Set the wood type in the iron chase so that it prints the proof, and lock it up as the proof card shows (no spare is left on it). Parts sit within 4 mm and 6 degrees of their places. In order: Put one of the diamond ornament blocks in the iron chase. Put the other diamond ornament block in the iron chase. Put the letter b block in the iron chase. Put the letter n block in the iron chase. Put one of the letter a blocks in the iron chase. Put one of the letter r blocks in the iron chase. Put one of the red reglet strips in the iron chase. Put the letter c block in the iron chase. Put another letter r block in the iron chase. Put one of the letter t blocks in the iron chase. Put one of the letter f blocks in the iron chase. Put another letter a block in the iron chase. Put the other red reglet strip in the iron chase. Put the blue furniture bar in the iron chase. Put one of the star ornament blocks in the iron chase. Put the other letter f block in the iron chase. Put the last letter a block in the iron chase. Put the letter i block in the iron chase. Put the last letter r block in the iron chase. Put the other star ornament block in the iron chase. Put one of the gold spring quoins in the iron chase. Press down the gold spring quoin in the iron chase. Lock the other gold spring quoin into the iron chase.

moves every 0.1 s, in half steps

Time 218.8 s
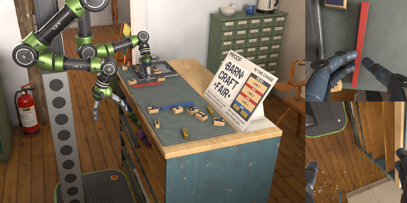C528 R446695593527596505595473517126t500425646i512574647m488574647e365617583 L486704717500600501534500406008t500518645i512494647m488494647e403654696

L520448556503456501500t500498500i500502500m500502500
L532462582503436501500t500496500
L543478601503420501500t500496501
L551488615504410499500t500496500
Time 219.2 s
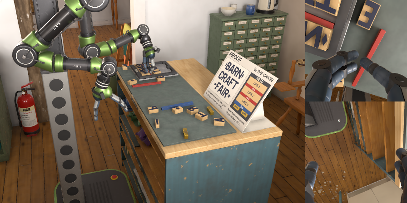C528 R446695593527596505595473517126t500425646i512574647m488574647e365617583 L490697730499600501563502422002t500514645i512495647m488495647e408655698

L556490618506406498500t500495500
L558492620505404497500t500495500
L556496621505404497500t500495500
L552496623507404496500t500495500
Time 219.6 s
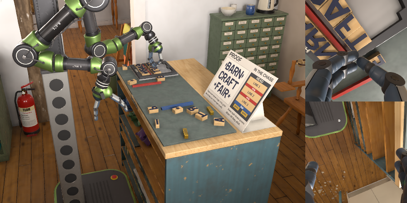C528 R446695594527596505595473517126t500425646i512574647m488574647e365617583 L500696750498600503595503467000t500509646i512496647m488496647e416654704

L549498621507406496500t500497498i500503498m500503498
L543508608507416496500t500493496i500507497m500507497
L537522588507428496500t500491495i500509496m500509496
L527534563506448498500i500507497m500507497
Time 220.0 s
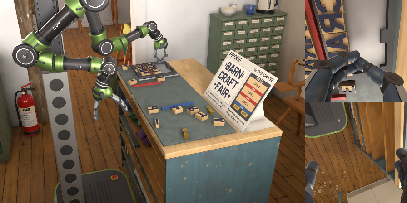C528 R446695594527596505595473517126t500425646i512574647m488574647e365617583 L508697769498600504598501518000t500505644i512498646m488498645e424652711

L519538543506466498500
L510528522504482499500
L503516508
hold
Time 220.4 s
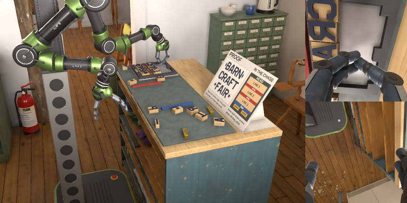C528 R446695594527596505595473517126t500425646i512574647m488574647e365617583 L510702775498600506594501533000t500505644i512498645m488498645e427651713

hold
hold
L496462491t500493497
L491430479499500498500t500506501i500493502m500493502
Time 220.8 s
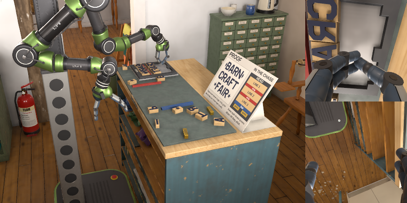C528 R446695594527596505595473517126t500425646i512574647m488574647e365617583 L510701775498600506594500533000t500505644i512498645m488498645e426651713

L485418462496500498500t500533506i500468506m500468506
L476432446493500497500t500549504i500443502m500443502
L473454434492500498500t500548500i500452500m500452500
L472474432492502498500t500531496i500469496m500469496
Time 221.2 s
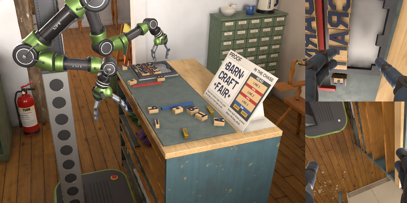C528 R446695594527596505595473517126t500425646i512574647m488574647e365617583 L507689767500600503594499533080t500549649i512452650m488452650e423653709

L476490446i500485496m500485496
L482502462
L491506479497500499500
L496504491
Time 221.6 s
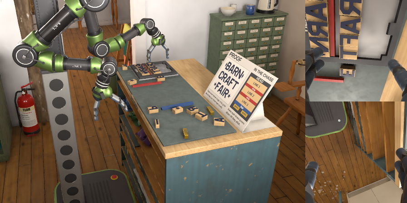C528 R446695593527596505595473517126t500425646i512574647m488574647e365617583 L504688759500600501595500532109t500564646i512438647m488438647e418654706

hold
hold
L496488493500506500500t500497500i500505500m500505500
L493478486500514500500t500489500i500512500m500513500
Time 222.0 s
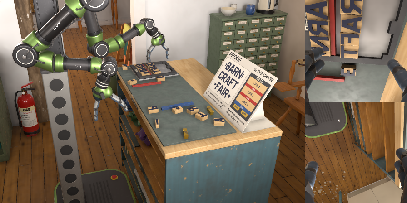C528 R446695594527596505595473517126t500425646i512574647m488574647e365617583 L503688758500600500595500531105t500562646i512440646m488440646e418654705

L489474472500530500500t500489500i500512500m500513500
L483480456501546502500t500489500i500512500m500512500
L475492437501566502500t500489500i500512500m500512500
L470506422499580503500t500489500i500512500m500512500
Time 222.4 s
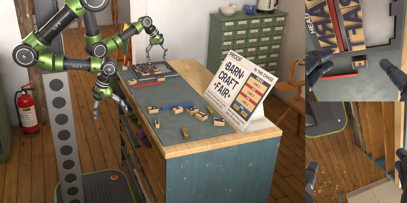C528 R446695594527596505595473517126t500425646i512574647m488574647e365617583 L500685751500600501600500502075t500547646i512455646m488456646e415654704

L464518413498590501500t500489499i500512500m500512500
L463524412498594501500t500489499i500512500m500512500
L464526409498596501500t500488500i500512500m500512500
L463526407498596501500t500488500i500512500m500511500
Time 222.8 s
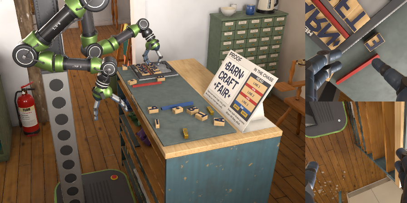C528 R446695593527596505595473517126t500425646i512574647m488574647e365617583 L494689735499600502586502449046t500533645i512470647m488470647e409655700

L463524407498596501500t500490500i500505500m500505500
L462522410498594501500t500495500i500505500m500504500
L466526419498584501500t500499500i500501500m500501500
L470534433497570502500t500496499i500505499m500505499
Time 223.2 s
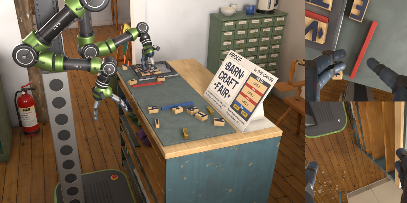C528 R446695593527596505595473517126t500425646i512574647m488574647e365617583 L488693721500600502549502413035t500527645i512475646m488475646e405655697

L478542452497550502500t500498500i500501500m500501500
L487540470498534501500t500495499i500504499m500504499
L493528486t500501501i500499501m500499501
hold
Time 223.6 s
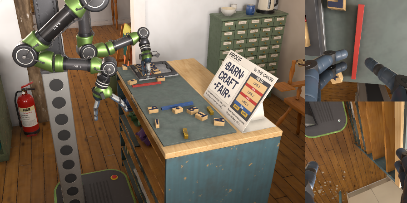C528 R446695593527596505595473517126t500425646i512574647m488574647e365617583 L486699716500600502531502405030t500524645i512477646m488477646e403654696

L498506497
hold
hold
hold
L502520503497500499500t500498499i500502499m500502499
